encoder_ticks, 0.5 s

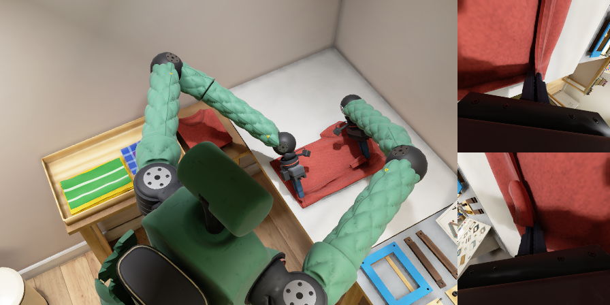R joints 90 2 -125 60 98 -100 -102, 865 -24 27, -23 -62 -75, 29 69 -66, 3. L joints 84 48 -115 120 -71 37 -149, 554 63 26, -24 -62 -75, -26 -70 66, 3. Torso joints 702. Base. Camera -272 -394 1620, 41 41 -82, 67 -74 -4
3073,2068,626,2731,3165,909,884,3,3008,2594,736,3410,1235,2470,353,3,702,0,0,2048

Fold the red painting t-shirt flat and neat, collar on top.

3062,2051,616,2706,3159,890,878,0,2980,2607,757,3399,1274,2468,302,0,702,0,0,2048
